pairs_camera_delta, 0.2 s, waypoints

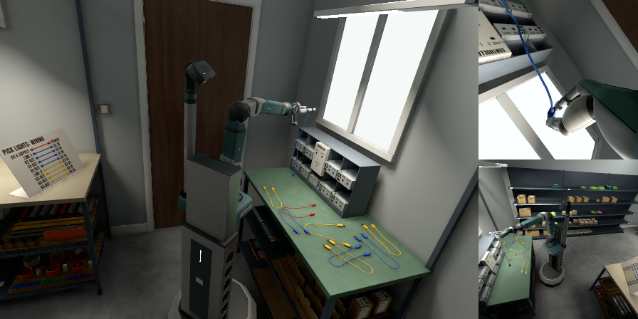R 439 -301 1567, 99 -6 12, -13 -25 96, 4, tips 17 32 124, 19 57 126, 6 45 63. Base. Camera 918, 10 -91 -41

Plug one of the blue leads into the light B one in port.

position x=-21 y=-12 z=+42 rotation rx=+0.4 ry=-3.6 rz=-1.7 grip=-4 thumb thumb_x=+4 thumb_y=+22 thumb_z=-8 index index_x=+1 index_y=-22 index_z=-10 middle middle_x=+0 middle_y=+0 middle_z=+0 | base forward=+0 left=+0 turn_left=-0.1
